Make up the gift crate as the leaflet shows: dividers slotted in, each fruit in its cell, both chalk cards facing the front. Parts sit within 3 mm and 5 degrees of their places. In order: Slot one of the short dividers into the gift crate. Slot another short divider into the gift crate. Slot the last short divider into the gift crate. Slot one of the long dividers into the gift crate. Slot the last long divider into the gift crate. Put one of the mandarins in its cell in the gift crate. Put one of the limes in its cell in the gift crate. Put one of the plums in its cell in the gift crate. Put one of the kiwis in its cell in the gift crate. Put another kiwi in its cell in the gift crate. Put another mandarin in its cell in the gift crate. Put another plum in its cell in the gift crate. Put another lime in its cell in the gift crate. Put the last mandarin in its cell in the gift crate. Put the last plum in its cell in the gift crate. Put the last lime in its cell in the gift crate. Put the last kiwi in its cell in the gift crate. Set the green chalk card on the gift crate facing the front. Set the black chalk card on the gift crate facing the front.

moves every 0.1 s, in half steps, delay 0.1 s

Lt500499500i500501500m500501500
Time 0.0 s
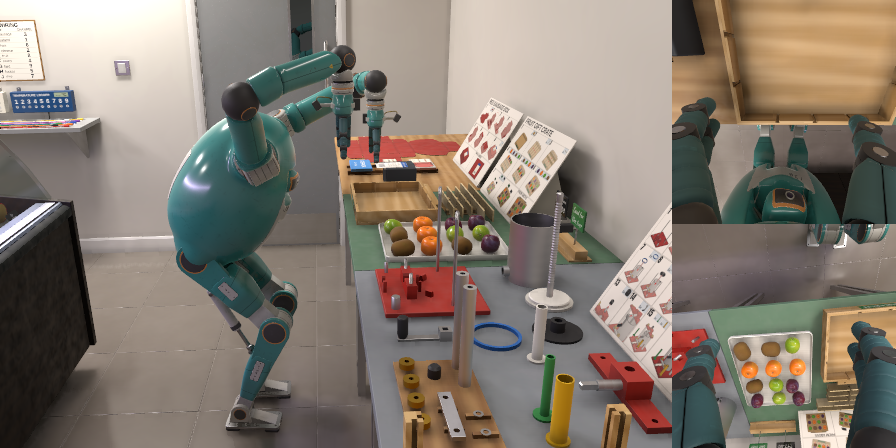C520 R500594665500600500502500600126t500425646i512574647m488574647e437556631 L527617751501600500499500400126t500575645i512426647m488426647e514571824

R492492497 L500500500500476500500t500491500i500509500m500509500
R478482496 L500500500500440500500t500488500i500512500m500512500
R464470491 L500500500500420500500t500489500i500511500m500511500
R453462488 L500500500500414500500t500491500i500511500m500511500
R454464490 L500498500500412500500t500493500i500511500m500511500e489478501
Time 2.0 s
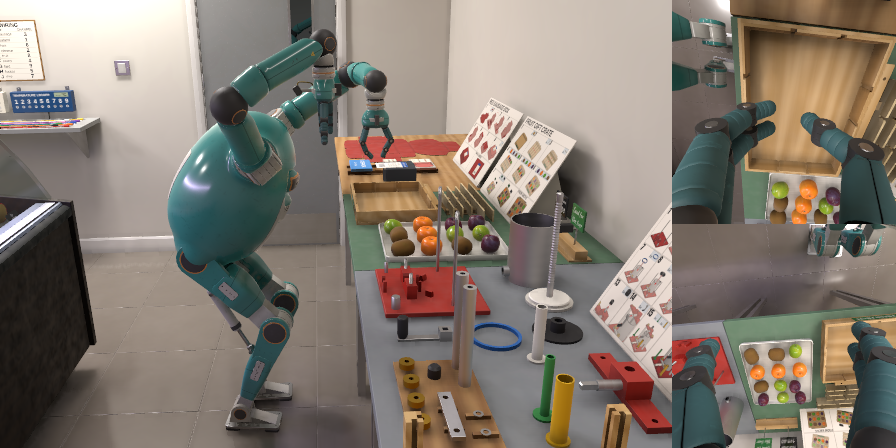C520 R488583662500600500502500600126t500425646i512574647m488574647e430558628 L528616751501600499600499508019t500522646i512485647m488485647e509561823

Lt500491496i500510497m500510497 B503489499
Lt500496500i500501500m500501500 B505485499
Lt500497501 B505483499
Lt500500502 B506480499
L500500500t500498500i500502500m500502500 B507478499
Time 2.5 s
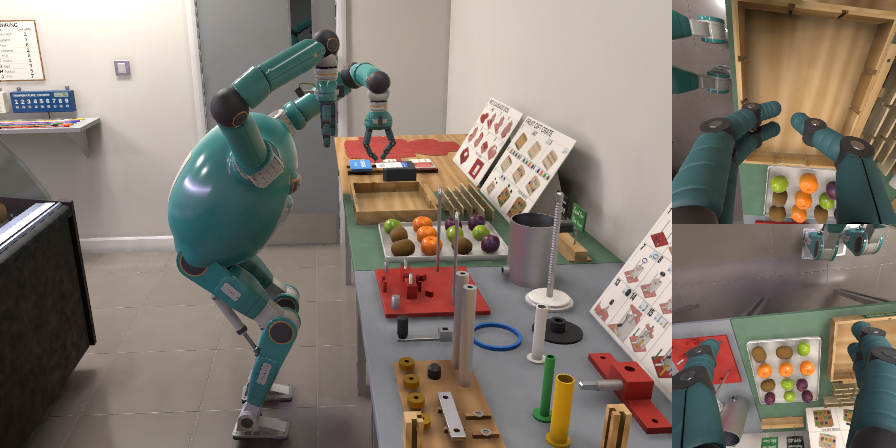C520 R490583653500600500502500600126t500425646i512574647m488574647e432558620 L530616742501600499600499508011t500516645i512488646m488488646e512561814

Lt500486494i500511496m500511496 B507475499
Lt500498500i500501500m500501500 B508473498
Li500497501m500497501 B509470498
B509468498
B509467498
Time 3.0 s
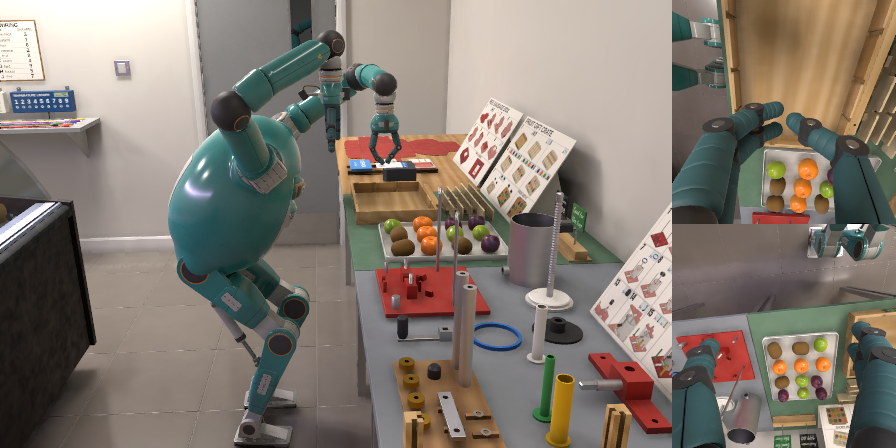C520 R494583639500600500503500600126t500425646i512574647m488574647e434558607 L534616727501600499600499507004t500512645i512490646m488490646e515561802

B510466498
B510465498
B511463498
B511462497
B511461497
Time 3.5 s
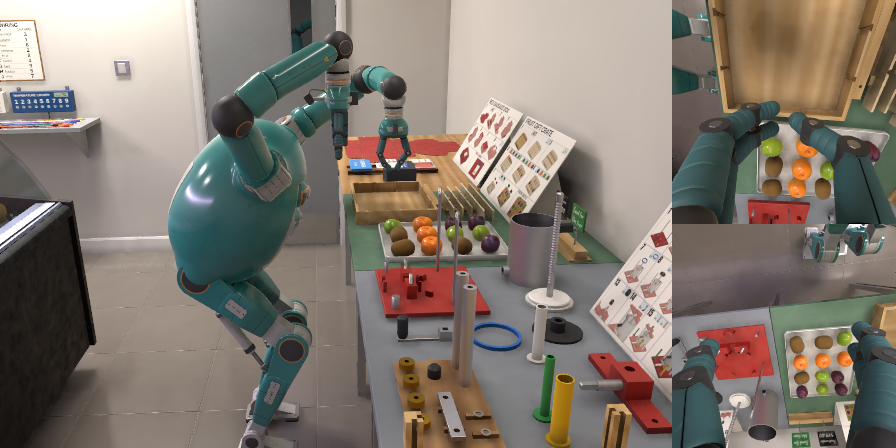C520 R498583618500600500503500600126t500425646i512574647m488574647e438558588 L539616707501600499600499506008t500513645i512488646m488488646e521561782

B511461498
B512461498
B512461497
B511462497
B511463498
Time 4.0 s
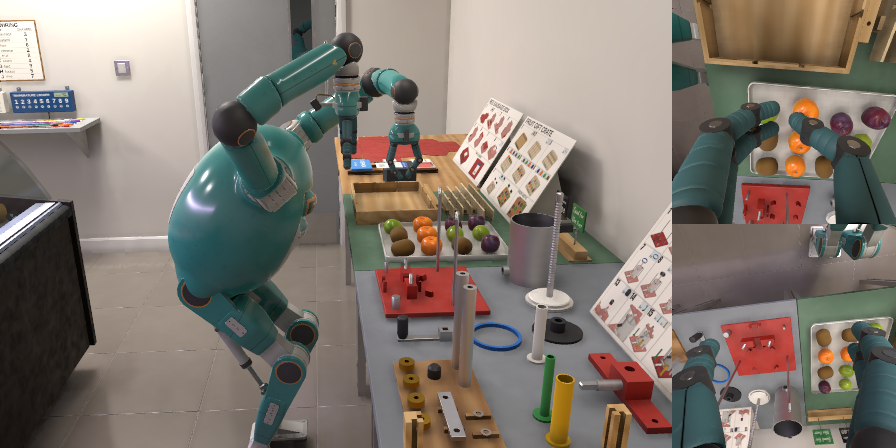C520 R503583596500600500504500600126t500425646i512574647m488574647e443558566 L545617684501600499600499505008t500513645i512488646m488488646e527561759

B511463498
B510464498
B510466498
B510467498
B509469498
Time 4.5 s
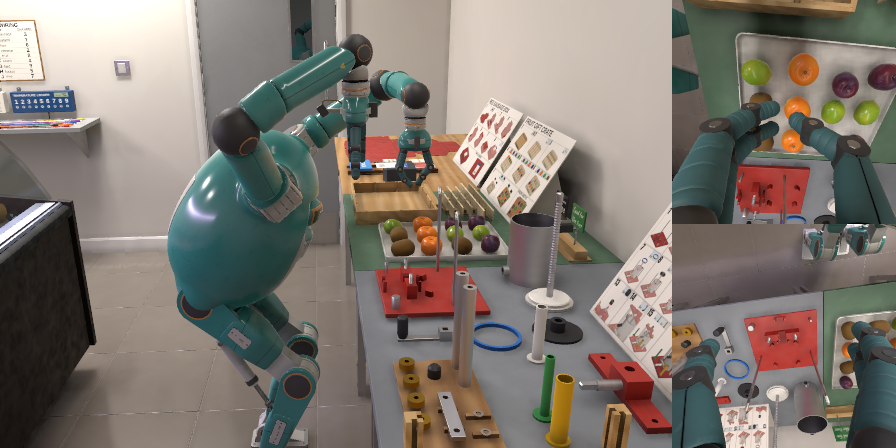C520 R507583573500600500505500600126t500425646i512574647m488574647e447558542 L550616661501600499600499504008t500513645i512488646m488488646e534561734

B508471498
B508473498
B507475498
B506478499
B506481499
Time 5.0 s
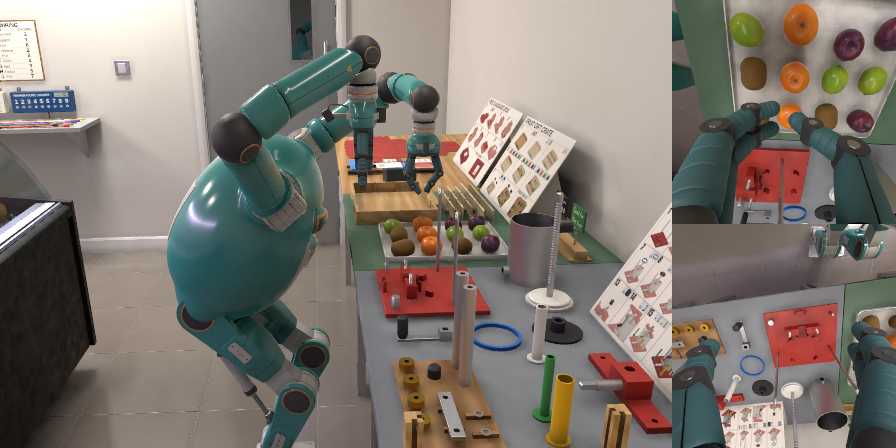C520 R510583558500600500506500600126t500425646i512574647m488574647e450558527 L553617645501600499600499504008t500513645i512488646m488488646e537561719

B505484499
B504486499
B503489500
B502492500
B501496499
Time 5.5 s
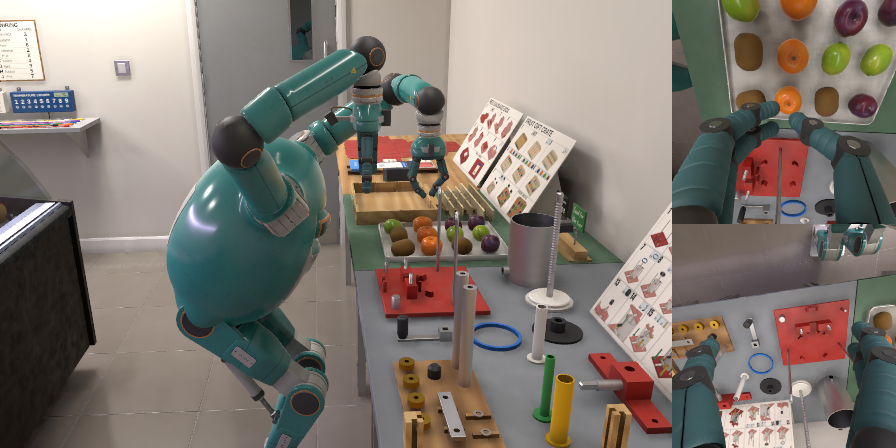C520 R511583551500600500506500600126t500425646i512574647m488574647e451558520 L554617638501600500600499503008t500513645i512488646m488488646e539561711

hold
hold
hold
hold
L501500502
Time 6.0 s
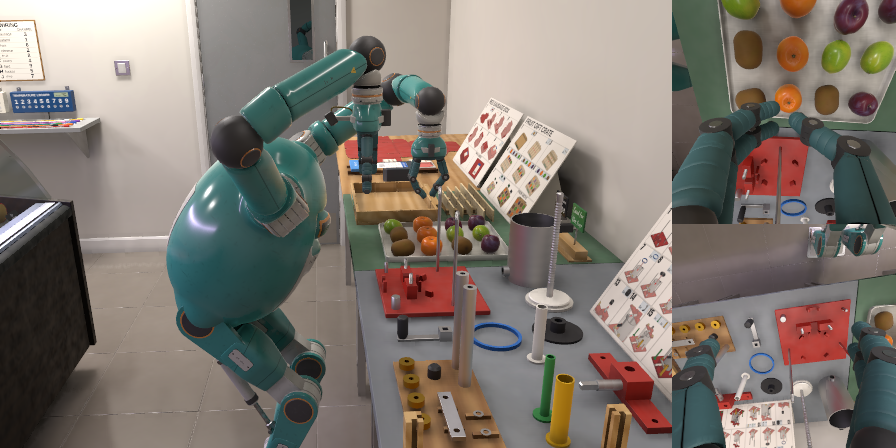C520 R511583551500600500506500600126t500425646i512574647m488574647e451558520 L555616638501600499600499503008t500513645i512488646m488488646e539561711

L507504521
L514510545
L521516568499500503500
L526520586
L528520594501500502500
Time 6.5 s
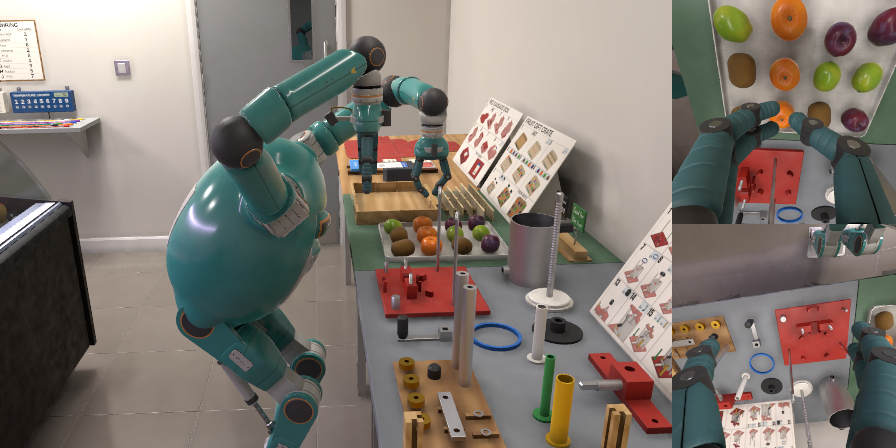C520 R511583550500600500506500600126t500425646i512574647m488574647e451558520 L558619649500600499600500503008t500513645i512488646m488488646e539563719

L529520595501500502500
L529522595500500504500e474518567
L529522595e470518565
L531520594
L532522596501500502500
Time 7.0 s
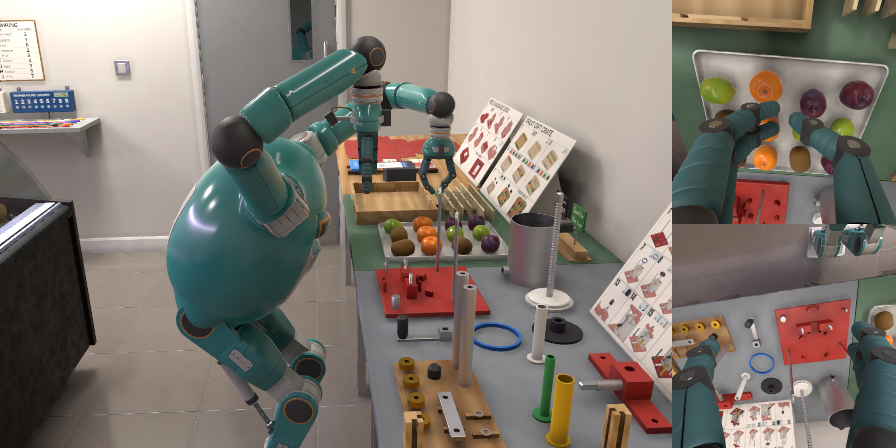C520 R511583551500600500506500600126t500425646i512574647m488574647e451558520 L567625675498600499600502503008t500513645i512488646m488488646e533569739

L530522597
L529522595501500502500
L531520594501498502500
L531520594501498502500
L529522595501500502500e476514528
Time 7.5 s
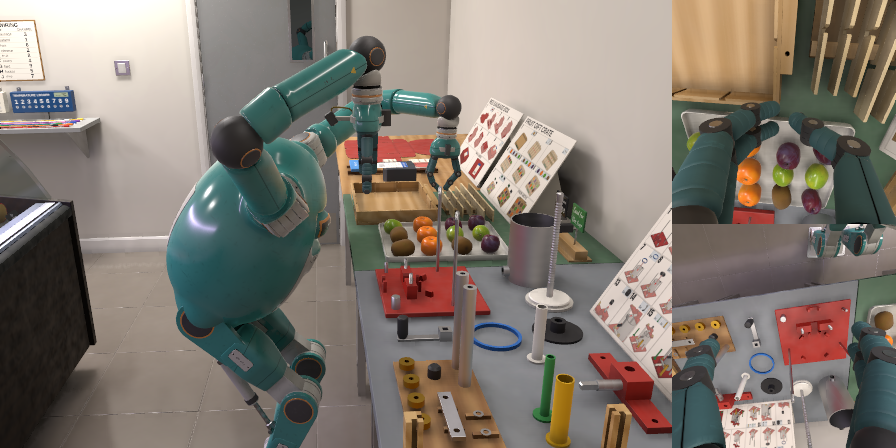C520 R511583551500600500506500600126t500425646i512574647m488574647e451558520 L575631702495600499600505504008t500513645i512488646m488488646e525576753

L530522597501500502500e480510522
L530520593501500502500e484510517
L528520585
L523516567
L515510546
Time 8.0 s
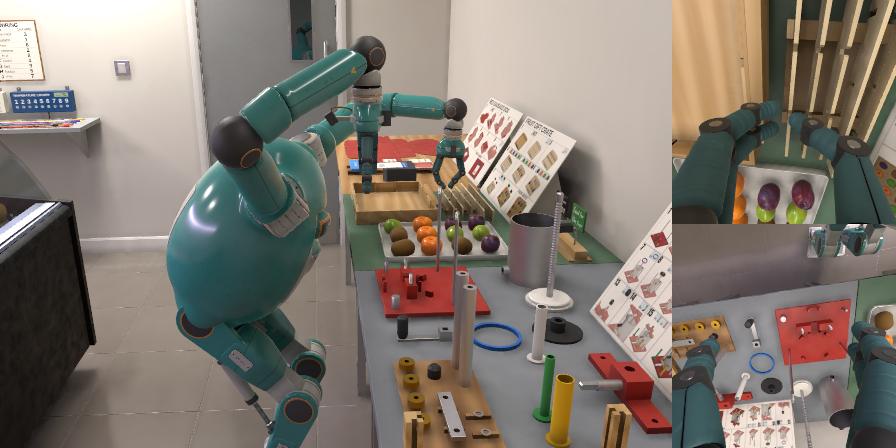C520 R511583551500600500506500600126t500425646i512574647m488574647e451558520 L584637729493600499600507504008t500513645i512488646m488488646e520581760

L507504523501500502500
hold
hold
hold
L498514501
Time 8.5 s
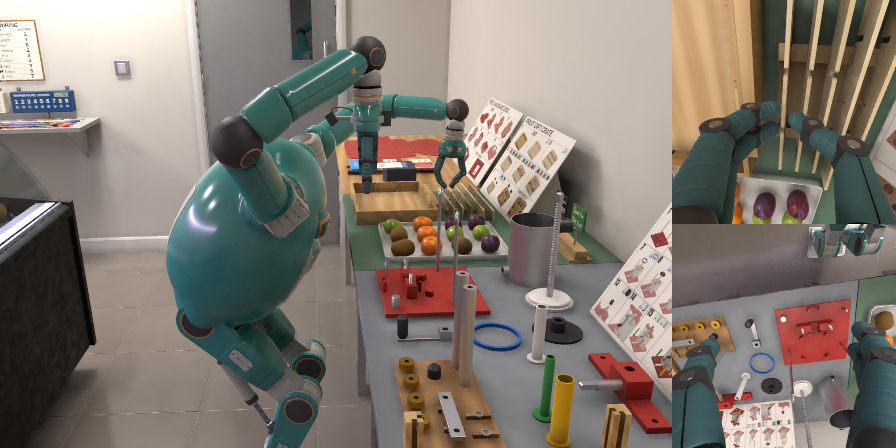C520 R511583551500600500506500600126t500425646i512574647m488574647e451558520 L585638732492600500600508504008t500513645i512488646m488488646e520581760

L496528502
L496536502
L497538499
L499534498
L500524500
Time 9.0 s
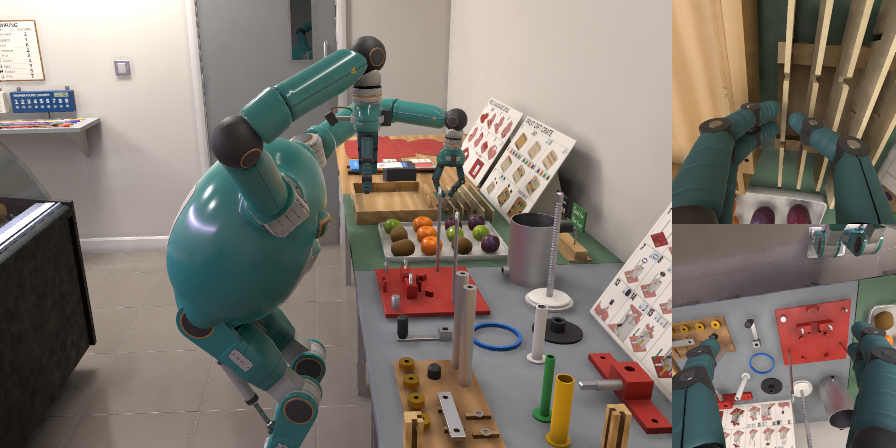C520 R511583551500600500506500600126t500425646i512574647m488574647e451558520 L584646732492600500600508504008t500513645i512488646m488488646e520583761

L500512500
L500504500
hold
hold
Lt500496500i500504500m500504500
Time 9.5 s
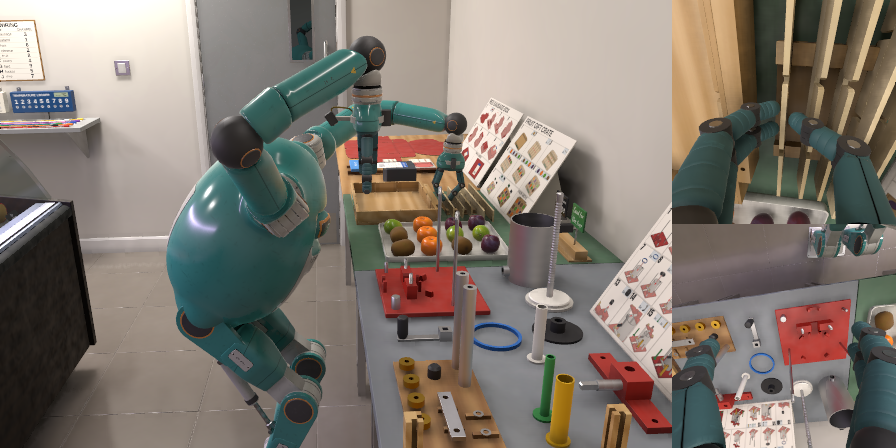C520 R511583551500600500506500600126t500425646i512574647m488574647e451558520 L584648732493600500600507504008t500513645i512488646m488488646e520584761

hold
Lt500496500i500505500m500505500
Li500505500m500505500
Lt500495497i500504498m500504498
Lt500482490i500513493m500513493
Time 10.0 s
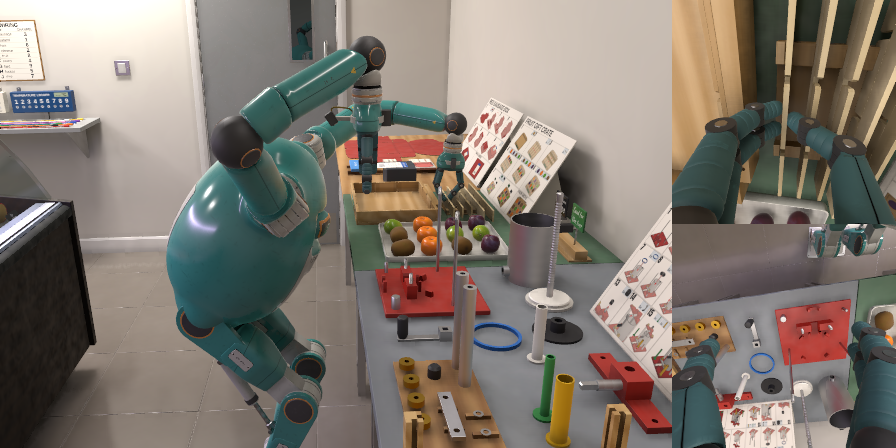C520 R511583551500600500506500600126t500425646i512574647m488574647e451558520 L584648732493600500600507504002t500511646i512492647m488492647e520584761

Lt500471482i500521488m500521488
Lt500469479i500524486m500524486
L500496500t500470481i500523487
L500480500
L500458500
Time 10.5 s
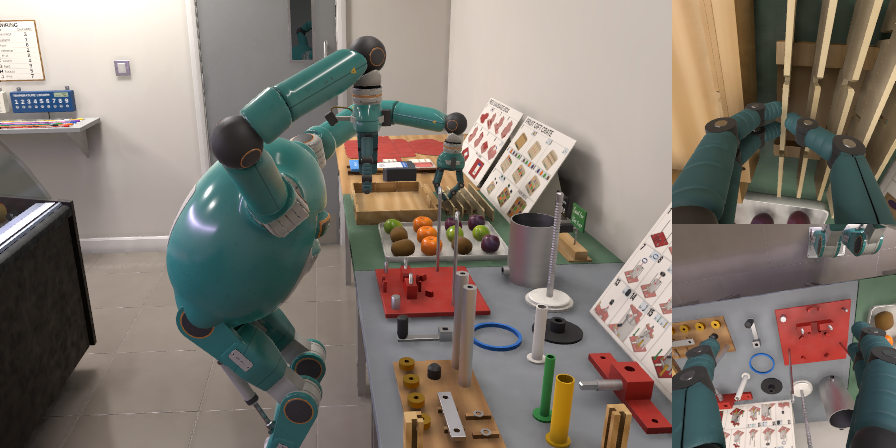C520 R511583551500600500506500600126t500425646i512574647m488574647e451558520 L584647732493600500600507504000t500508644i512493646m488493646e520584761

L500436500
L496428502500504500500
L482446509502518499500
L470474516502530499500e472486515
L464492518500534500500
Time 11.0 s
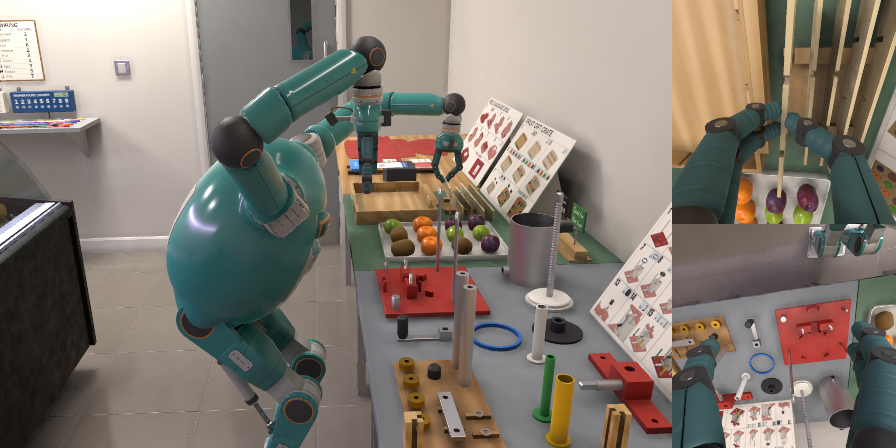C520 R511583550500600500506500600126t500425646i512574647m488574647e451558520 L581633733493600501600507495000t500508644i512493646m488493646e518581761

L464498517500536500500
L464502517501536502500
L464502517501536502500
L464502518502536499500
L464500518502536499500
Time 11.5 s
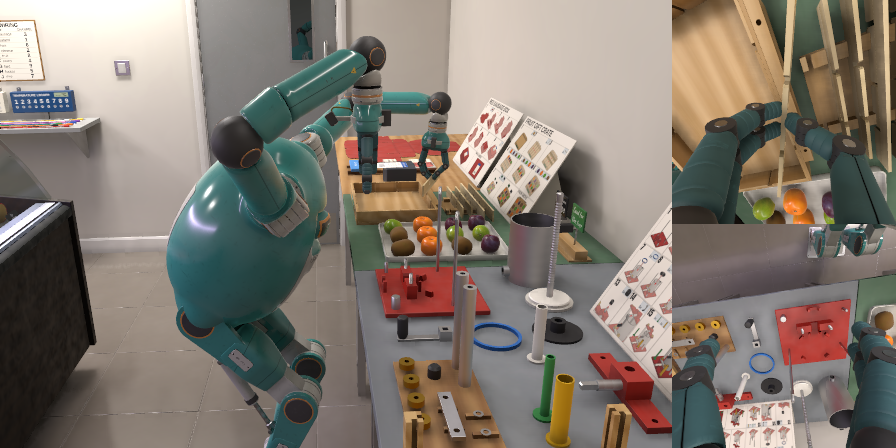C520 R511583551500600500506500600126t500425646i512574647m488574647e451558520 L571633738494600504592507462000t500508644i512493646m488493646e509581767

L464500517500536500500
L464502517500536500500
L464502518500534500500
L464500518500534500500
L464500518502536499500
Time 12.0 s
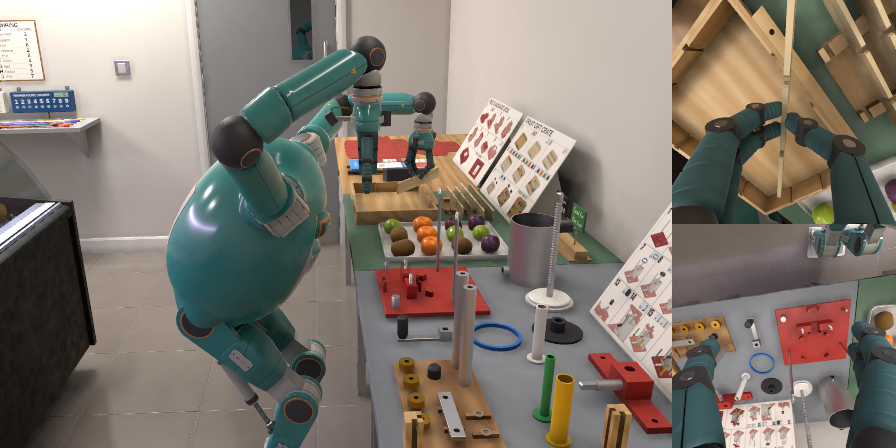C520 R511583551500600500506500600126t500425646i512574647m488574647e451558520 L561633743497600507574507433000t500508644i512493646m488493646e498582772

L464502517502536499500
L464502517500536500500
L464500518500536500500
L466500517500534500500
L464500518500534500500
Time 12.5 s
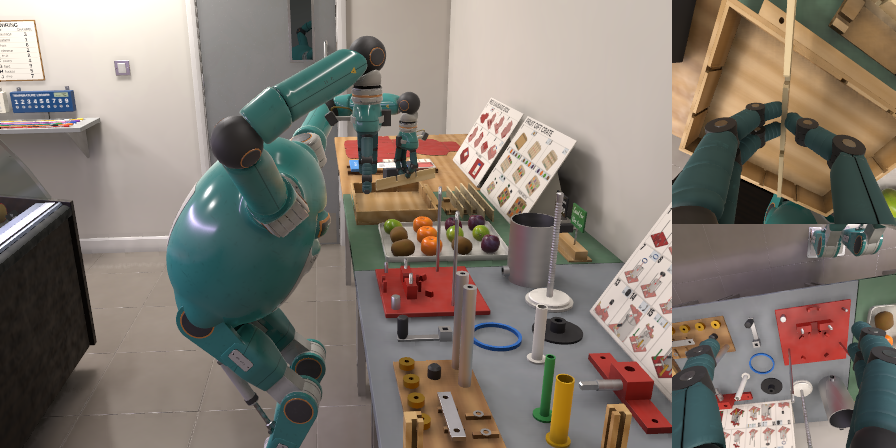C520 R511583551500600500506500600126t500425646i512574647m488574647e451558520 L552633748500600508547507412000t500508644i512493646m488493646e487585776

L464502517499536498500
L464502517499536498500e453522509
L466500517500534500500e456520507
L470500516500532500500
L473502514500524500500
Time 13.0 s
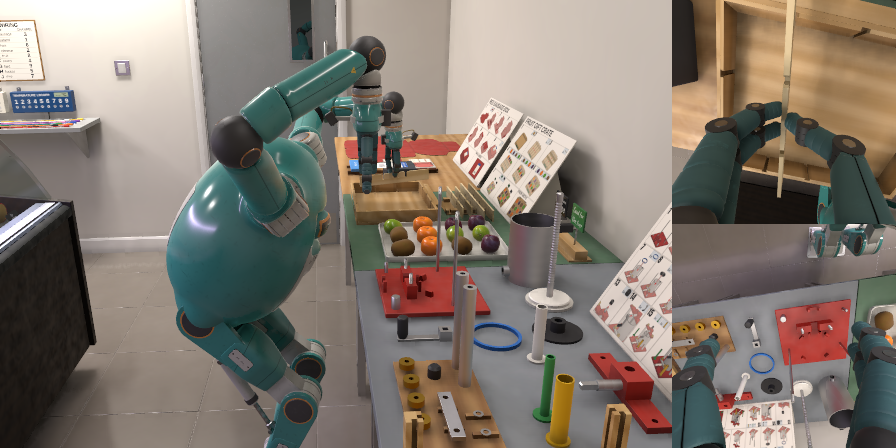C520 R511583551500600500506500600126t500425646i512574647m488574647e451558520 L542633753504600508515507401000t500508644i512493646m488493646e474589778

L482500509500516500500
L491500505500510500500
hold
L500500500
Lt500472482i500524486m500524486
L500502500
L499512503502498499500
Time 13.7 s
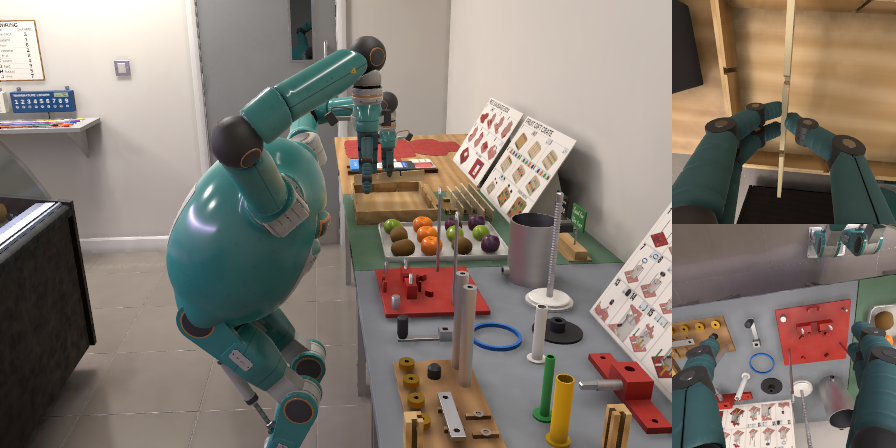C520 R511583551500600500506500600126t500425646i512574647m488574647e451558520 L539634755505600507504507400000t500508644i512493646m488493646e468590779

L497520504504498500500
L496520502504500500500
L498516501
L498512501
L496510500
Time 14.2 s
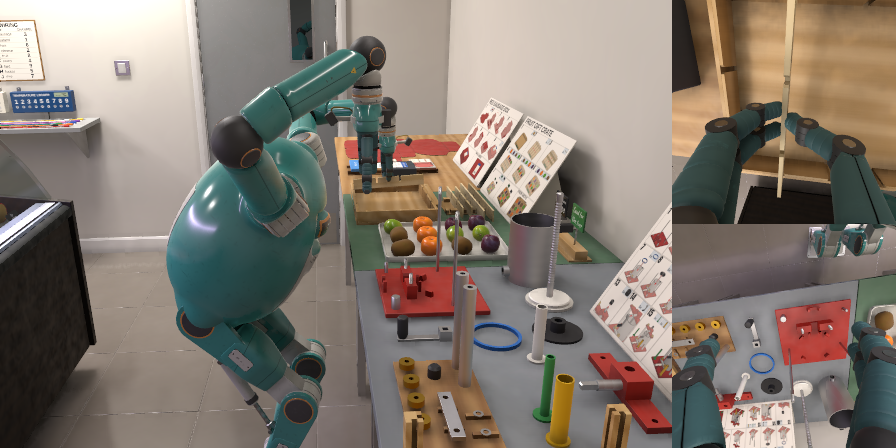C520 R511583551500600500506500600126t500425646i512574647m488574647e451558520 L538638756505599510505510401000t500508644i512493646m488493646e467590778

L497512499499500503500
L502516499500500504500
L503522501499500507500
L503526501499498507500
L502526499
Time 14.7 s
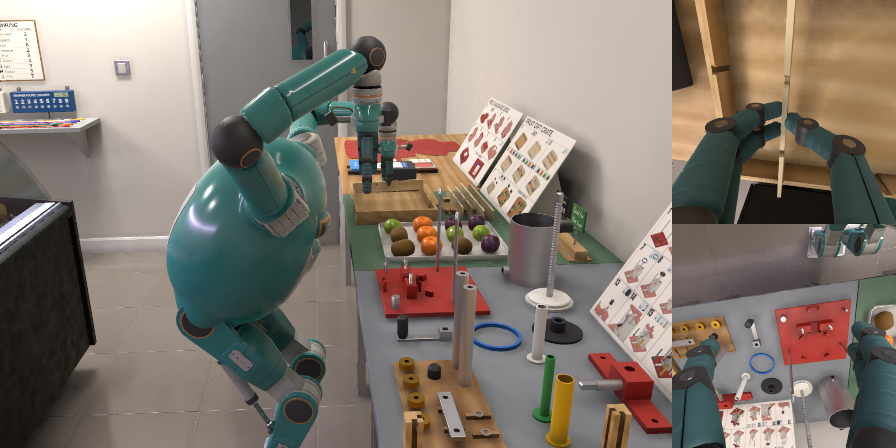C520 R511583551500600500506500600126t500425646i512574647m488574647e451558520 L538643756502600509505509401000t500508644i512493646m488493646e469589778

L500524500e503506501
L500518500
L500514500
L500510500
L500504500
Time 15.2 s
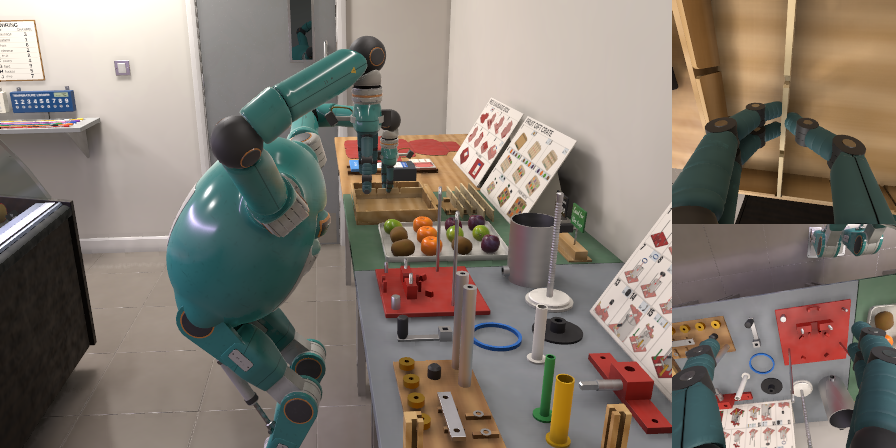C520 R511583551500600500506500600126t500425646i512574647m488574647e451558520 L538648756500600509505509401000t500508644i512493646m488493646e469590779

hold
hold
Lt500485492i500513494m500513494
Lt500499500i500501500m500501500
Lt500502500i500499500m500499500
Lt500502500i500498500m500498500
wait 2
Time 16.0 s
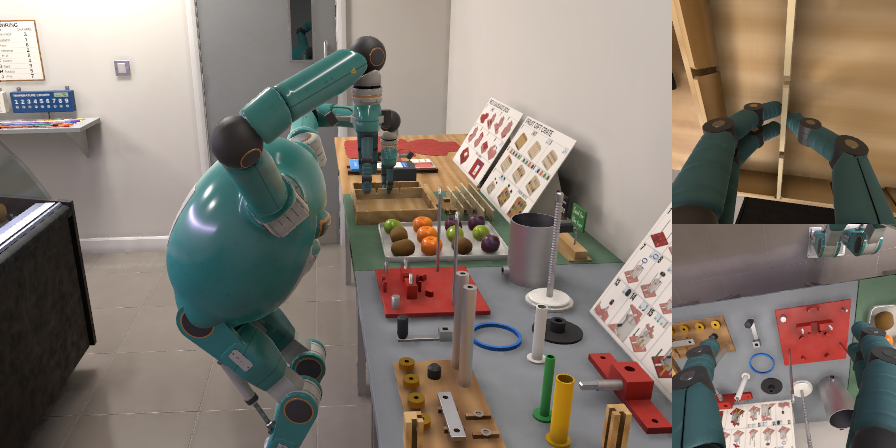C520 R511583551500600500506500600126t500425646i512574647m488574647e451558520 L538648756500600509505509401003t500511644i512490646m488490646e469590779

L500490500
L500472500
L508460498500496500500
L519464493500486500500
L529476487500476500500
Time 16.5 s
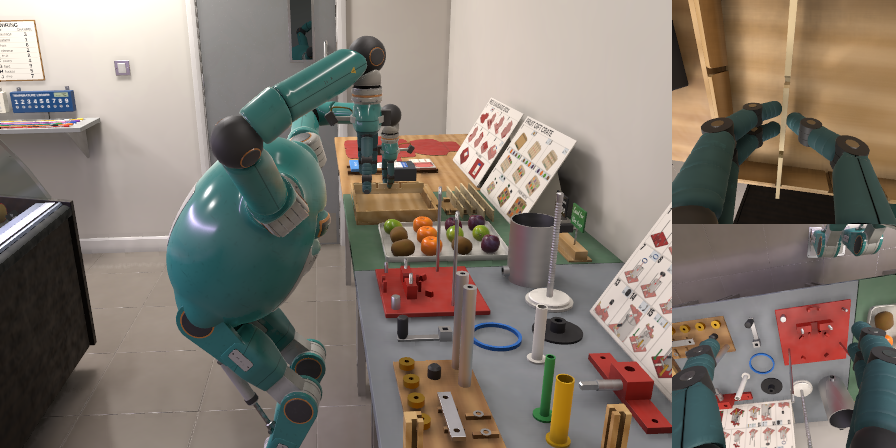C520 R511583551500600500506500600126t500425646i512574647m488574647e451558520 L539642755501600509508509401004t500511644i512490646m488490646e470589778

L536490483500468500500
L543498482501464502500i500499500m500500499
L544500482500464500500t500501500i500498500m500499500
L544502480500464500500t500502501
L542502481500462500500m500498501
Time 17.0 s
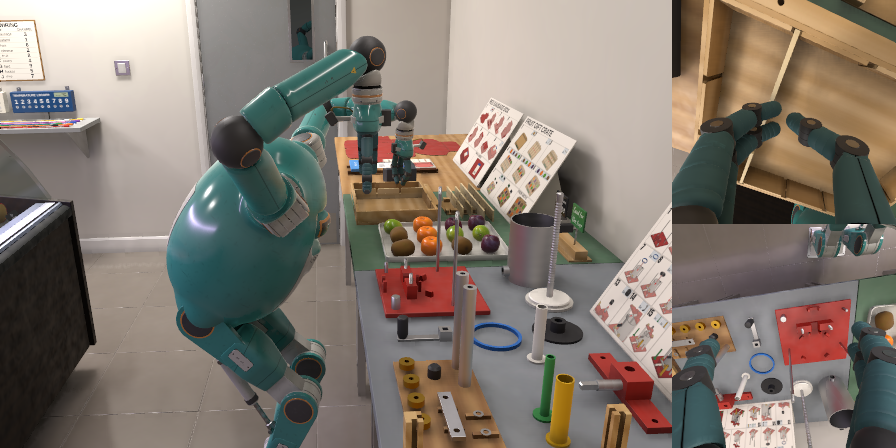C520 R511583551500600500506500600126t500425646i512574647m488574647e451558520 L550640750497600509538509408005t500511644i512489646m488489646e483586777

L543500482500464500500t500502501i500499501
L543500482499464498500
L544502482499462498500
L544502482500464500500
L543502482500464500500
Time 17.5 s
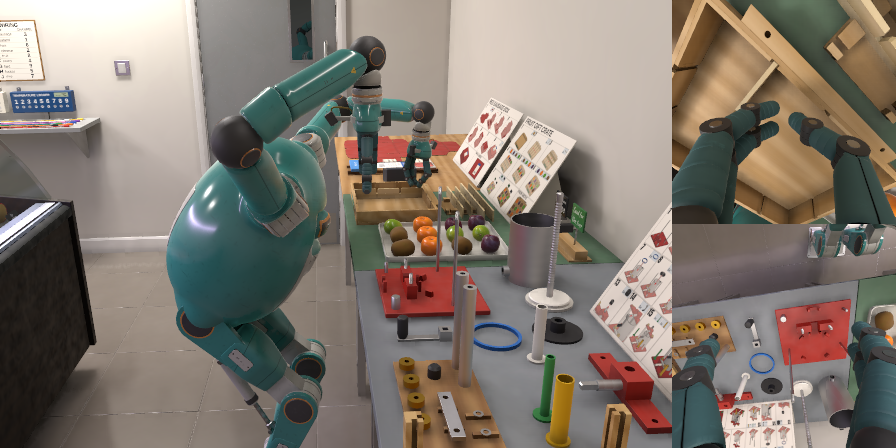C520 R511583551500600500506500600126t500425646i512574647m488574647e451558520 L562640745495600506568508427008t500513645i512488647m488488646e497584773

L543500482500464500500
L542500481499462498500e541490479
L542502481501462497500
L544500482501464497500
L544502482500464500500
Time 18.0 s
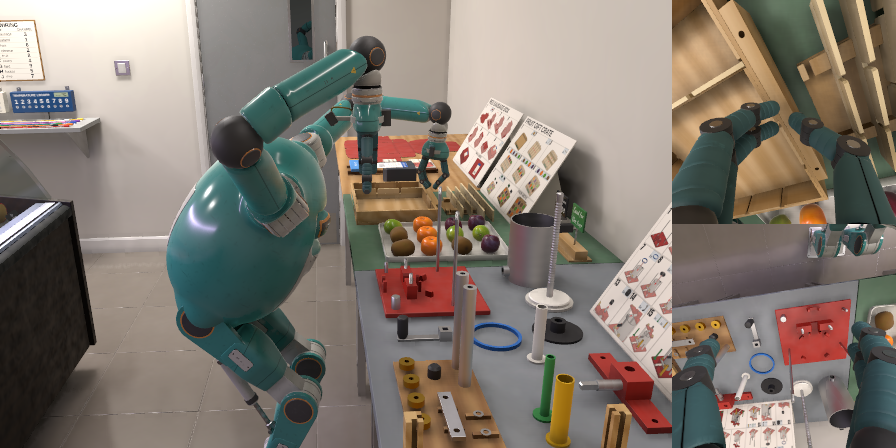C520 R511583551500600500506500600126t500425646i512574647m488574647e451558520 L574641740493600504589508456008t500513645i512488647m488488646e509582768

L543500482500464500500
L543500482500464500500
L543500482499464498500
L540500482501464497500
L535500484502470499500
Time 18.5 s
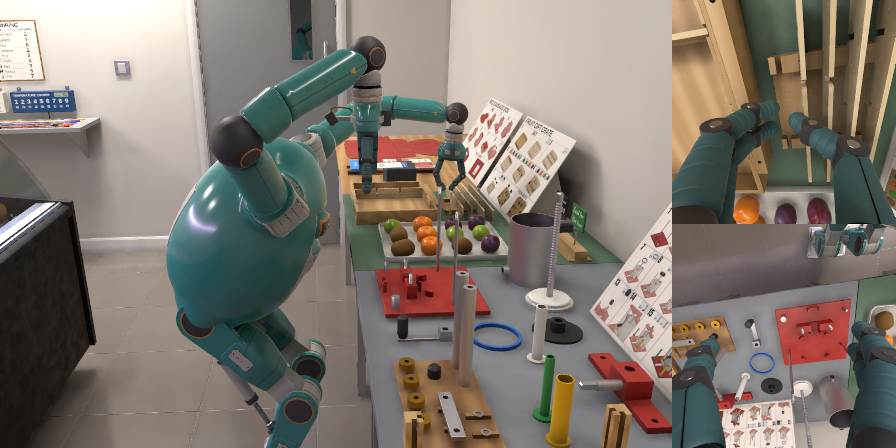C520 R511583551500600500506500600126t500425646i512574647m488574647e451558520 L586641734493600501599507489008t500513645i512488647m488488646e520582761

L526502489500478500500
L517502494499486498500
hold
hold
hold
L500516500
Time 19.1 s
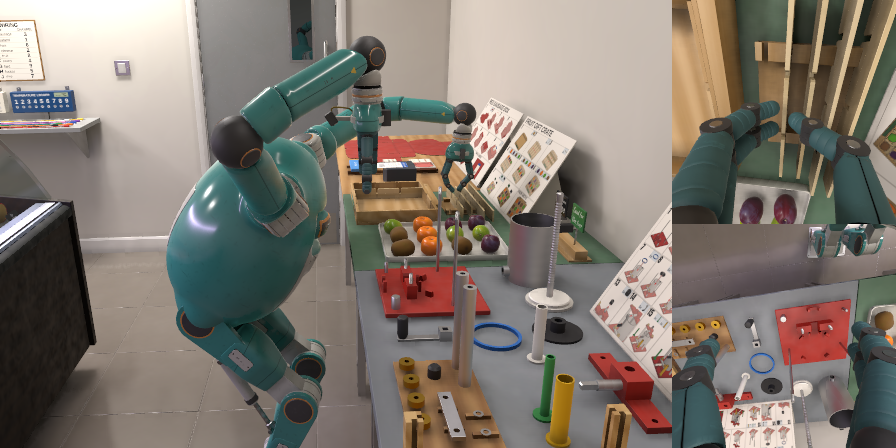C520 R511583551500600500506500600126t500425646i512574647m488574647e451558520 L591641732493600500600507504008t500513645i512488647m488488646e525582757

L500532500
L500534500
L500528500
L500516500500498500500
hold
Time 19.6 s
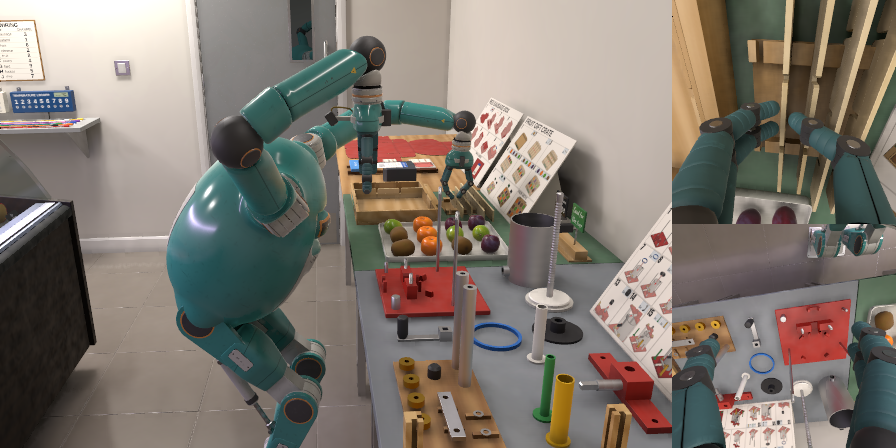C520 R511583551500600500506500600126t500425646i512574647m488574647e451558520 L591648732493600500600507504008t500513645i512488647m488488646e525584757

L500500500500500500500
hold
Lt500496500i500505500m500504500
Li500506500m500505500
Lt500495500
Lt500501500m500505500
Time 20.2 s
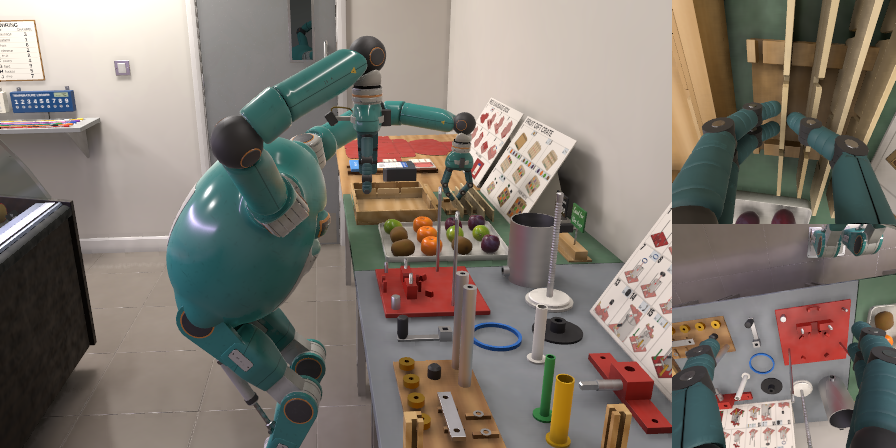C520 R511583551500600500506500600126t500425646i512574647m488574647e451558520 L591648732493600500600507504004t500511645i512490647m488490647e525585757

Lt500494497i500506497m500504498
Lt500481490i500515492m500514493
Lt500470481i500523487m500521488
Lt500468479i500525486m500523487
L500496500m500523487e499494498
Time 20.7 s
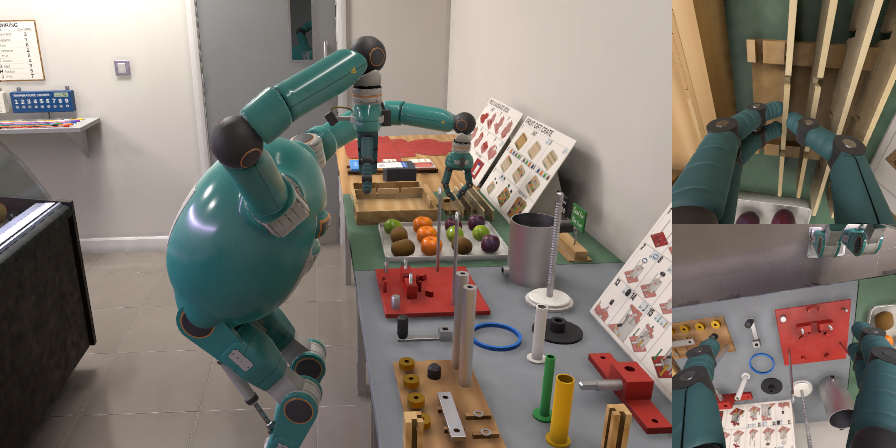C520 R511583551500600500506500600126t500425646i512574647m488574647e451558520 L591648732493600500600507504000t500509644i512493646m488493646e525585757

L500478500i500525486e498486496
L500456500t500471481
L494438501500506500500
L487434500500512500500
L473456500502524499500
